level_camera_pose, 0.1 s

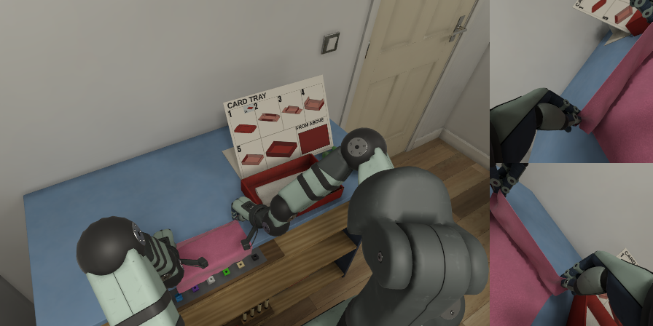R -24 824 587, -21 94 27, -58 -34 74, 0, tips 12 37 104, 19 42 106, 2 41 105, -11 38 102. L -215 830 490, -12 94 32, 34 34 -88, 0, tips 13 -39 104, 20 -43 106, 3 -40 105, -11 -38 102. Base. Camera 911, 0 71 71, 100 0 0
R494706397479594527442466574000t500500500i500500500m500500500r500500500 L446707373488594532534534412000t500500500i500500500m500500500r500500500 B500500500

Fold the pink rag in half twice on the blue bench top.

R494706397478594527442465573000t503520491i496486494m502495497r500501500 L446708372487594532534534412000t503481491i495516493m501506497
